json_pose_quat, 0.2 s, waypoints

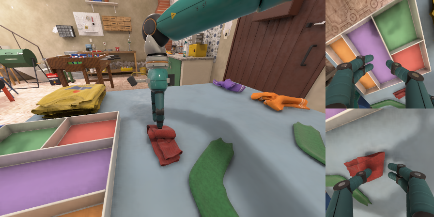R 485 -85 44, -22 3 -98, 96 -15 -22, 37, tips 0 -27 146, 12 26 146, -12 27 147. L 420 241 143, 0 0 -100, 87 -50 0, 27, tips 0 23 146, 12 -22 147, -12 -22 147. Base. Head -14 29. Camera 196 -23 244, 85 -22 -48, -25 -97 0
{"right": {"position": [0.485, -0.085, 0.044], "rotation": [0.084, -0.755, -0.647, 0.071], "gripper": 0.037, "thumb": [0.000, -0.027, 0.146], "index": [0.012, 0.026, 0.146], "middle": [-0.012, 0.027, 0.147]}, "left": {"position": [0.420, 0.241, 0.143], "rotation": [0.000, 0.865, 0.501, -0.001], "gripper": 0.027, "thumb": [0.000, 0.023, 0.146], "index": [0.012, -0.022, 0.147], "middle": [-0.012, -0.022, 0.147]}, "base": [0.000, 0.000, 0.000], "head": [-0.251, 0.498]}

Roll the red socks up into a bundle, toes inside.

{"right": {"position": [0.484, -0.086, 0.034], "rotation": [0.085, -0.755, -0.646, 0.072], "middle": [-0.012, 0.026, 0.147]}, "left": {"index": [0.012, -0.022, 0.146]}}
